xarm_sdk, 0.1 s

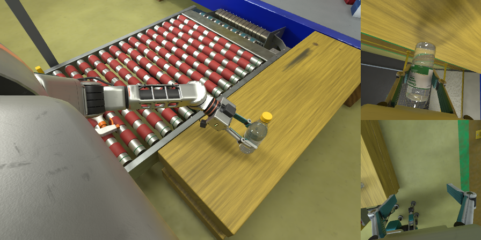R 705 -426 413, 0 0 -100, 0 -100 0, 144. L 715 144 112, 35 -83 -44, 92 39 1, 58. Camera 282 54 724, 39 43 -81, 74 -67 0
right.set_servo_cartesian([705.3, -425.8, 412.7, -180.0, 0.0, -0.1])
right.set_gripper_position(849)
left.set_servo_cartesian([714.7, 143.7, 112.0, 179.3, 63.8, 112.2])
left.set_gripper_position(343)

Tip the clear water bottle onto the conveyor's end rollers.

right.set_servo_cartesian([704.9, -425.7, 413.0, -180.0, 0.0, -0.1])
right.set_gripper_position(850)
left.set_servo_cartesian([699.6, 187.2, 131.3, 177.7, 58.7, 109.5])
left.set_gripper_position(309)
